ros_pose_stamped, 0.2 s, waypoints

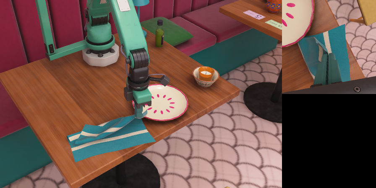R 515 -155 852, -1 0 -100, 96 -28 -1, 1. Camera 1139 -616 1578, -62 46 -64, 60 80 1
pose: {position: {x: 0.5146, y: -0.1551, z: 0.8520}, orientation: {x: -0.800, y: -0.599, z: 0.002, w: 0.002}}
gripper: {position: 0.0013}

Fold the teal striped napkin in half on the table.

pose: {position: {x: 0.5333, y: -0.1606, z: 0.8350}, orientation: {x: -0.801, y: -0.599, z: 0.001, w: 0.003}}
gripper: {position: 0.0007}
